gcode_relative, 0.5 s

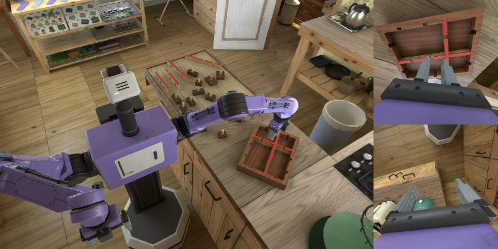R 387 -173 337, 0 0 -100, 3 100 0, 94. L 228 644 157, 0 0 -100, -27 96 0, 30. Base. Camera 678 -67 1067, -59 30 -75, 45 89 0

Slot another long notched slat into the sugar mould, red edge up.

T1 G91 G1 X1.6 Y5.4 Z-0.2 A0.0 B0.1 C0.6 S94.0
T2 G91 G1 X-34.3 Y11.2 Z-0.7 A-0.1 B-0.1 C2.9 S29.8
M100 (base) 0.0 0.0 -2.4
